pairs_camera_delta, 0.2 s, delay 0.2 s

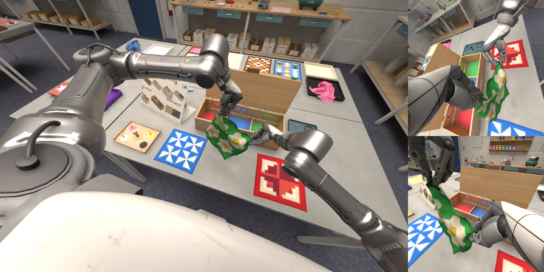R 210 23 602, -52 44 74, 17 -79 59, 0, tips 17 42 135, 26 52 135, 7 51 136, -12 51 131. L 85 -100 567, -24 62 75, -93 9 -37, 0, tips 17 -42 135, 26 -55 136, 6 -55 136, -11 -51 132. Base. Head 20 54. Camera 743, 0 -58 -82

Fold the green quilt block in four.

R: position x=+22 y=-22 z=-15 rotation rx=-6.1 ry=+8.1 rz=-10.2 grip=+1 thumb thumb_x=+2 thumb_y=+20 thumb_z=-7 index index_x=-4 index_y=-9 index_z=-4 middle middle_x=-1 middle_y=-5 middle_z=-3 | L: position x=-13 y=+7 z=+23 rotation rx=+0.8 ry=-3.4 rz=-8.5 thumb thumb_x=+3 thumb_y=-22 thumb_z=-8 index index_x=-3 index_y=+13 index_z=-5 middle middle_x=+0 middle_y=+7 middle_z=-3 | base forward=+0 left=+0 turn_left=+0.0
